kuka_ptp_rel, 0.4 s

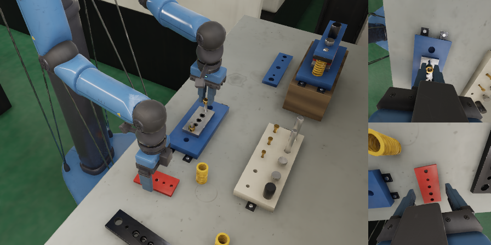R joints 15 -5 98 0 -94 -15, 396 -301 39, 0 0 -100, -1 -100 0, 78. L joints -34 10 90 0 -100 118, 430 -19 90, 0 0 -100, 100 -10 0, 19. Torso joints 799. Base. Camera 672 -741 789, -28 63 -73, 91 41 0

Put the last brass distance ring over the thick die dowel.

R: PTP_REL {A1 -0.04, A2 -0.03, A3 0.05, A4 -0.01, A5 -0.01, A6 0.04}
L: PTP_REL {A1 -0.04, A2 -0.12, A3 -3.90, A4 0.01, A5 4.03, A6 0.04}
L: GRIP(10.0)
